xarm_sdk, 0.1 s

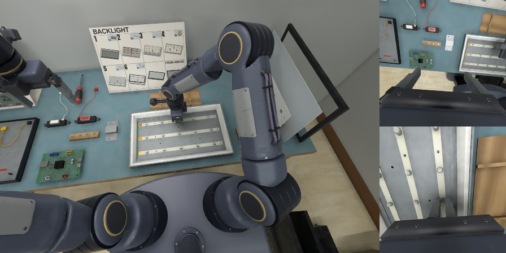R 458 -13 26, 0 0 -100, 100 -1 0, 11. L 388 340 334, 0 0 -100, 0 -100 0, 110. Base. Head -8 62. Camera 37 -8 736, 47 -7 -88, -15 -99 0
right.set_servo_cartesian([458.0, -12.8, 26.0, -179.9, -0.1, 89.4])
right.set_gripper_position(86)
left.set_servo_cartesian([388.0, 339.6, 333.9, 180.0, 0.1, 0.0])
left.set_gripper_position(850)
base.move(0.0, 0.0, 0.0)
head.move(-8.5, 61.8)

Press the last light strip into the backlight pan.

right.set_servo_cartesian([458.5, -13.2, 22.4, -179.8, -0.1, 89.4])
right.set_gripper_position(49)
left.set_servo_cartesian([388.1, 339.5, 333.9, 180.0, 0.1, 0.0])
base.move(0.1, 0.0, 0.0)
